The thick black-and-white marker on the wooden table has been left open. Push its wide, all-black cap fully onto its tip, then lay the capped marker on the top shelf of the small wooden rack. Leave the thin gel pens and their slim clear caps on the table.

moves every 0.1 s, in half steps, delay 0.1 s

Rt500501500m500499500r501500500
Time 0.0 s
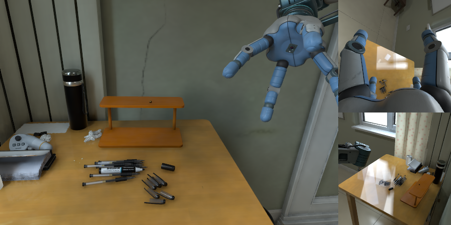C524 R553530343464555425407483532161t500407658i593500658m500593658r407500658e635478385

Rt500508501
Rt500529507m500482506r518500506
Rt500533506m500482505r518500505
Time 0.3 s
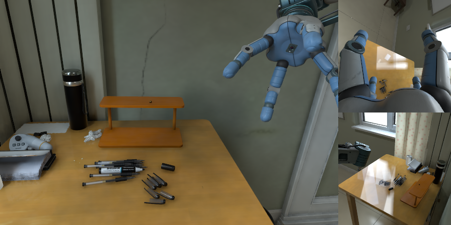C524 R553530343464555425407483532161t500409658i593500658m500592658r408500658e635478385

Rt500533503m500482505r518500505
Rt500533498m500481503r519500503
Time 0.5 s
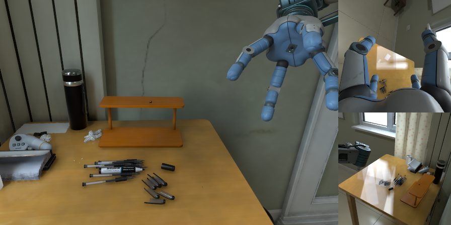C524 R553530343464555425407483532131t500432663i593500658m500581662r419500662e635478385

Rt500529496m500481502r519500502
Rt500522494m500481501r519500501
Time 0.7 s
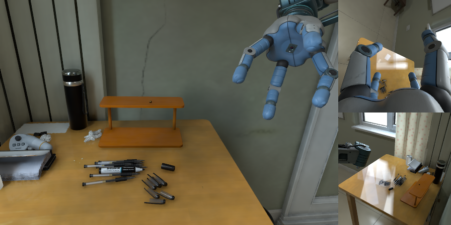C524 R553530343464555425407483532102t500451663i593500658m500572664r428500664e635478385

Rm500481500r519500500
Rm500481499r519500499
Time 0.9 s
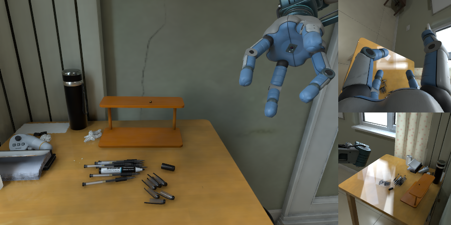C524 R553530343464555425407483532072t500469660i593500658m500559665r441500665e635478385

Rm500482498r518500498
Rm500486498r518500497
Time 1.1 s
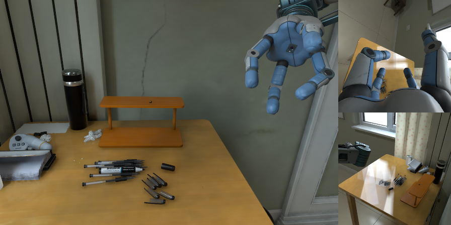C524 R553530343464555425407483532057t500473658i593500658m500548665r452500665e635478385

Rm500490497r518500496
Rm500493497r518500495
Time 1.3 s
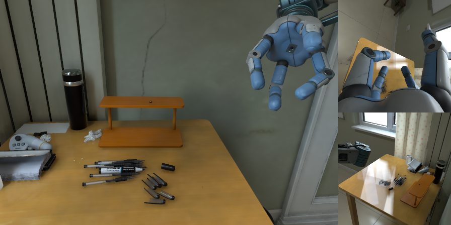C524 R553530343464555425407483532047t500473657i593500658m500538663r462500663e635478385

R496508506499506498500m500494497r517500494
R489518515500514496500m500494497r517500493
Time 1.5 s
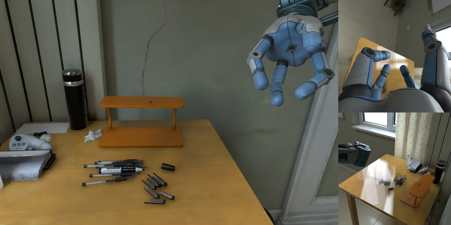C524 R553530343464555425407483532041t500473657i593500658m500533661r473500661e635478385

R481532527500524494500m500495497r516500492
R474544537501534491500r516500492
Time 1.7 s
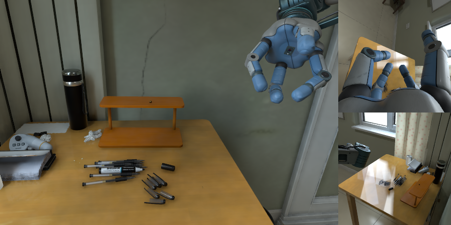C524 R551533345460556427409485538037t500473657i593500658m500529659r486500656e637478385

R469554545500540489500r515500491
R466560549500544489500r514500490
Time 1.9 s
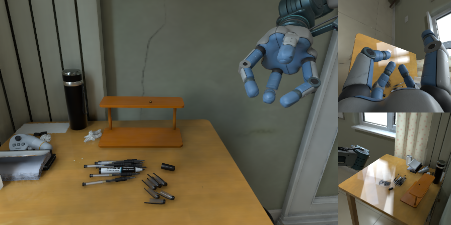C524 R549537349455557431413487547035t500473657i593500658m500527658r493500652e637478384

R464562550502548488500r514500489
R466562549502548488500r513500489
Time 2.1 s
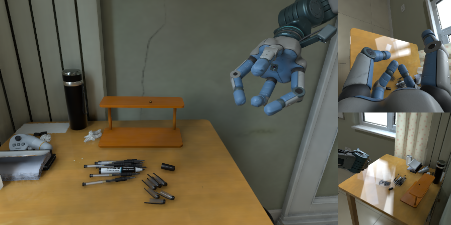C524 R545543354447558438420491560035t500473657i593500658m500527658r502500646e638477384

R464562550502546488500r512500488
R460566554502544488500r512500487
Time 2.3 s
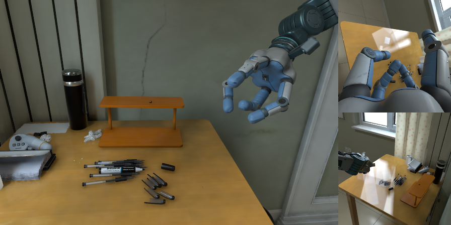C524 R541550359440561448432494573035t500473657i593500658m500527658r510500640e638477383

R458570556502542488500r509500489
R456572555500540489500r506500491
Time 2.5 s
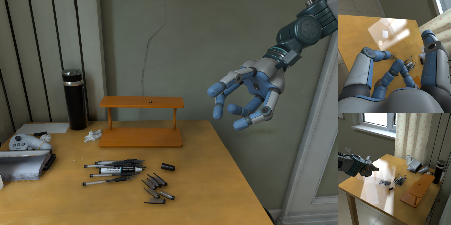C524 R537557365435564458444497583035t500473657i593500658m500527658r517500633e636477383

R453572554500542489500r503500493
R452574552502546488500r502500494
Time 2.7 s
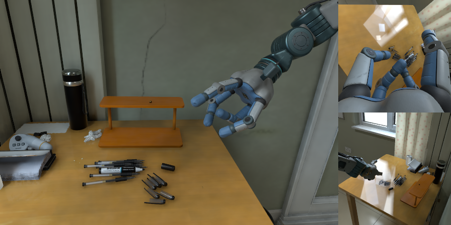C524 R532565372433566468456499590035t500473657i593500658m500527658r522500626e630478383

R456572544502546488500r502500494
R462568538502546488500r501500494
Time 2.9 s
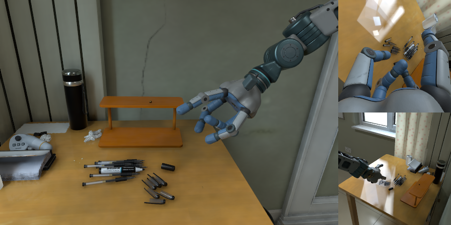C524 R527573378431569479471501596035t500473657i593500658m500527658r523500623e623479383

R466562532502548488500r501500494
R468554522502548488500r501500494
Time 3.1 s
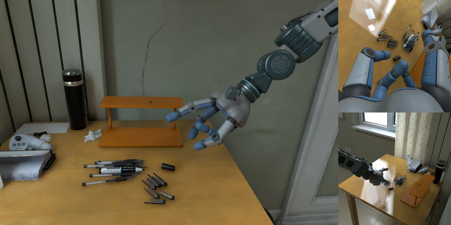C524 R523580382432573490487502599035t500473657i593500658m500527658r524500619e616480381

R472548516502546488500r500500494
R474542511502544490500r500500494
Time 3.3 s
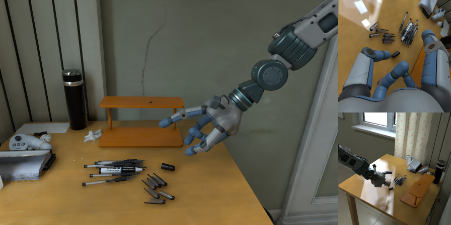C524 R520586385434576501504502600035t500473657i593500658m500527658r524500616e609482377

R479536507501536491500r500500494
R480532504501528493500r500500494
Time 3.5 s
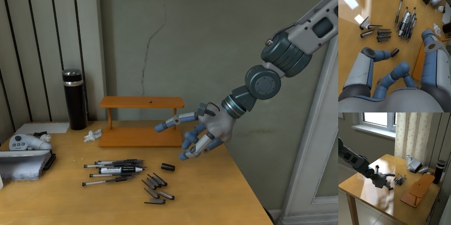C524 R518591387439578511520501598035t500473657i593500658m500527658r524500612e602483373

R486524504501518497500r500500494
R493512499502506499500r500500494
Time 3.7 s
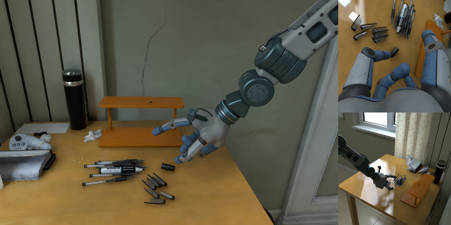C524 R516594388442580518530501595035t500473657i593500658m500527658r524500608e596485370

Rr500500494
R500498500500500500500r499500494
